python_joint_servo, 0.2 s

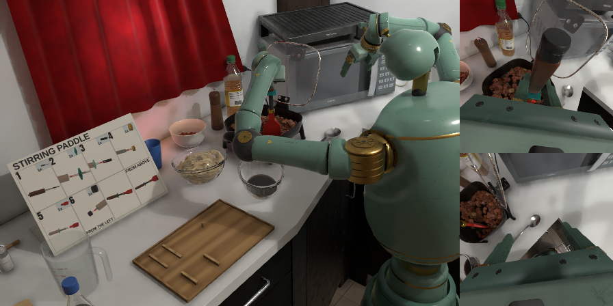R joints 127 46 -77 123 145 -136 -38, 441 -201 1194, 48 -12 -87, -26 -96 -1, 98. L joints 96 33 -59 96 97 -77 37, 616 57 1190, 57 -60 -56, -72 -69 0, 26. Torso joints 290. Base. Camera -498 1089 1801, 69 -51 -51, -63 -77 -8
right.servo_j([2.208, 0.800, -1.350, 2.139, 2.530, -2.380, -0.669])
right.gripper.move(0.098)
left.servo_j([1.675, 0.576, -1.036, 1.678, 1.693, -1.339, 0.650])
left.gripper.move(0.026)
torso.move(0.290)
base.move(0.000, 0.000, 0.000)

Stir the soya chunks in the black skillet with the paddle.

left.servo_j([1.714, 0.507, -1.094, 1.680, 1.568, -1.365, 0.848])
left.gripper.move(0.000)
